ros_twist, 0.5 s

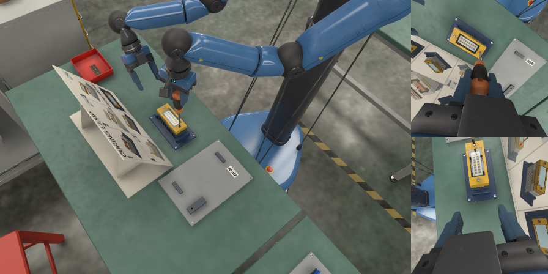R 513 -296 952, 0 57 -82, 100 0 0, 68. L 523 -98 1075, 0 -1 -100, -33 95 -1, 31. Base. Camera 844 347 1824, -35 -34 -88, -76 65 5

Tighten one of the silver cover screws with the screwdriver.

right_twist: {linear: {x: 0.000, y: 0.000, z: 0.000}, angular: {x: 0.00, y: 0.00, z: 0.00}}
right_gripper: {position: 0.068}
left_twist: {linear: {x: 0.000, y: 0.000, z: 0.006}, angular: {x: 0.00, y: 0.00, z: 0.00}}
left_gripper: {position: 0.000}
cmd_vel: {linear: {x: 0.000, y: 0.000}, angular: {z: 0.000}}
